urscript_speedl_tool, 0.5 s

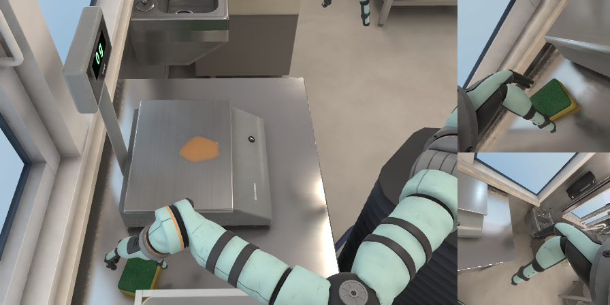R 249 517 765, 0 100 0, -72 0 69, 81, tips 13 -10 103, 18 89 104, 3 89 105. L -176 803 328, 0 100 -7, 100 0 -7, 81, tips 13 10 103, 18 -89 104, 3 -90 105. Camera 861, 0 80 60, 100 -1 0

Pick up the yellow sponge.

speedl(in_tool([0.000, 0.000, 0.000, 0.00, 0.00, 0.00]), a=5) # right
rq_move(0) # right
set_thumb([0.000, 0.000, 0.000]) # right
set_index([0.000, 0.000, 0.000]) # right
set_middle([0.000, 0.000, 0.000]) # right
speedl(in_tool([0.005, -0.001, 0.053, 0.00, 0.00, 0.00]), a=5) # left
rq_move(0) # left
set_thumb([0.000, 0.000, 0.000]) # left
set_index([0.000, 0.000, 0.000]) # left
set_middle([0.000, 0.000, 0.000]) # left
